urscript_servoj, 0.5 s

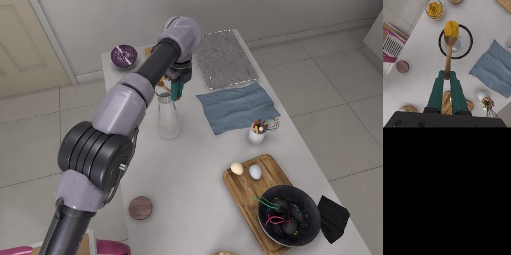R joints -47 50 6 45 -32 105 77, 687 479 298, -10 3 -100, 85 52 -7, 12. Camera 568 -131 1013, 15 54 -82, 96 -27 0
servoj([-0.8202, 0.8781, 0.1024, 0.7869, -0.5660, 1.8347, 1.3359])
rq_move(216)

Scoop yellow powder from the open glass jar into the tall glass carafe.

servoj([-0.8068, 0.8863, 0.0986, 0.7811, -0.5599, 1.8225, 1.3384])
rq_move(234)
